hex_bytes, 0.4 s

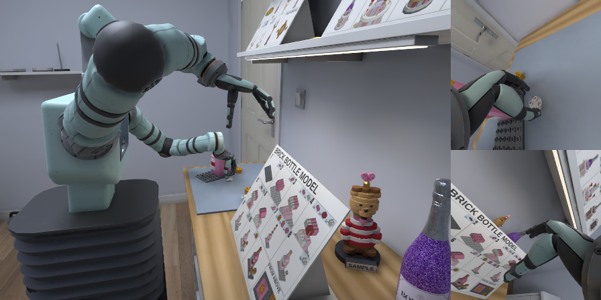R 54 120 642, 21 95 -23, 97 -23 -7, 81, tips 13 -10 103, 18 89 104, 3 89 105. L 13 465 1167, 1 100 2, -49 3 -87, 42, tips 13 -12 104, 18 -66 105, 3 -66 105. Base. Camera 504, 0 29 96, 100 2 0

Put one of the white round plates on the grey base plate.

8008008008008008000008008008008008008008008008007D280D8028008107EE7C4800800800800800800800800800800800800
